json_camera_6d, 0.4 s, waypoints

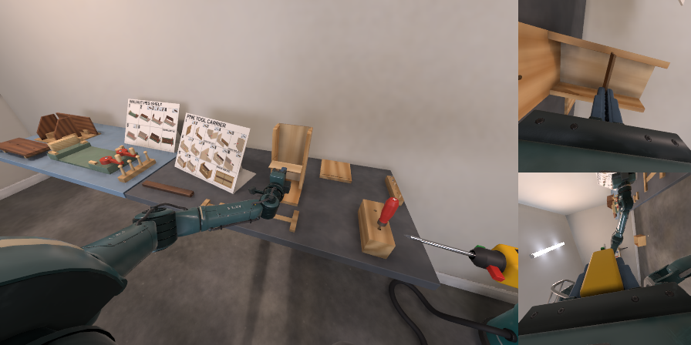R 379 137 250, -92 -22 33, 0 83 56, 42. L 98 -5 726, 34 -53 78, 0 -83 -56, 3. Base. Head 23 34. Camera 556, 0 -82 -57
{"right": {"position": [0.379, 0.137, 0.250], "rotation": [0.395, -0.517, 0.759, 0.002, 0.827, 0.562], "gripper": 0.042}, "left": {"position": [0.098, -0.005, 0.726], "rotation": [-0.941, -0.188, 0.281, -0.001, -0.829, -0.560], "gripper": 0.003}, "base": [0.000, 0.000, 0.000], "head": [0.399, 0.602]}

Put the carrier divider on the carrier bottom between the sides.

{"right": {"position": [0.379, 0.137, 0.250], "rotation": [0.395, -0.518, 0.759, 0.001, 0.826, 0.563], "gripper": 0.032}, "left": {"position": [0.099, -0.008, 0.729], "rotation": [-0.941, -0.188, 0.281, -0.002, -0.829, -0.560], "gripper": 0.000}, "base": [0.000, 0.000, 0.000], "head": [0.399, 0.601]}
